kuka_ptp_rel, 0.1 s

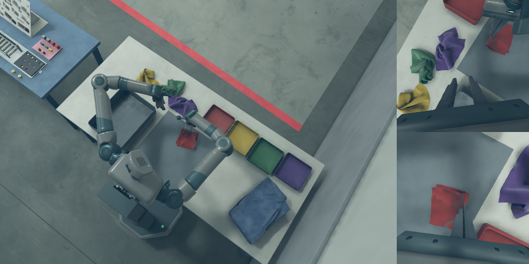R joints 96 12 -110 94 97 -72 -28, 573 4 857, -5 -2 -100, 95 30 -5, 2. L joints 110 49 -109 115 95 -74 15, 576 241 986, 12 -7 -99, -76 -65 -5, 36. Torso joints 683. Base. Camera -83 -411 2976, 30 16 -94, 58 -82 5

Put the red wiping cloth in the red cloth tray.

R: PTP_REL {A1 0.09, A2 0.38, A3 0.04, A4 -0.27, A5 0.25, A6 -0.08, A7 0.92}
R: GRIP(2.5)
